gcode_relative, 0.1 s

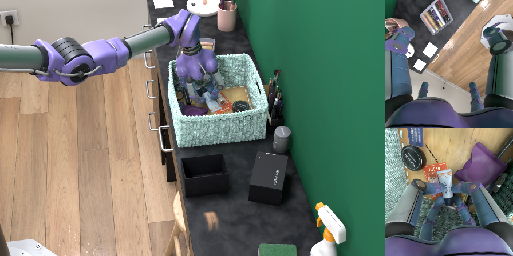R 784 -137 37, 20 -12 -97, -54 82 -21, 33, tips 0 -26 177, 21 0 177, 2 27 177, -29 -1 178. L 785 180 338, 0 0 -100, -45 -89 0, 195, tips 0 110 179, 110 0 179, 0 -110 179, -110 0 179. Camera -45 -1481 1367, 37 63 -68, 86 -50 0

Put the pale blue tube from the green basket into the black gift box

T1 G91 G1 X0.0 Y-4.0 Z11.8 A0.0 B0.0 C0.0 S28.5
T1 M100 (ring) 0.3 -1.1 -0.5
